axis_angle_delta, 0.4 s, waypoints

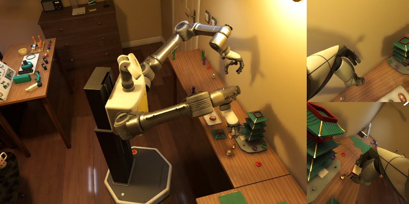R 647 -46 905, 8 -15 -99, 47 -86 17, 29, tips 15 28 134, 26 73 136, 7 74 135, -11 45 61. L 637 249 1123, 0 0 -100, -96 -28 0, 51, tips 13 -17 134, 26 -84 136, 7 -84 135, -11 -43 71. Base. Camera 424 -972 1995, -17 71 -68, 98 16 -8

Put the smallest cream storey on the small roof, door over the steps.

right position: 2.4 0.5 4.8; rotation: 0.01 -0.01 1.00 17.3; gripper: 1.5; thumb: 0.1 1.9 -0.5; index: -0.2 -1.0 -0.2; middle: -0.1 -0.9 -0.3; ring: 0.0 0.0 0.0
left position: 0.0 0.0 0.0; thumb: 0.0 0.0 0.0; middle: 0.0 0.1 0.0; ring: 0.0 0.0 0.0
base: 0.0 0.0 0.0
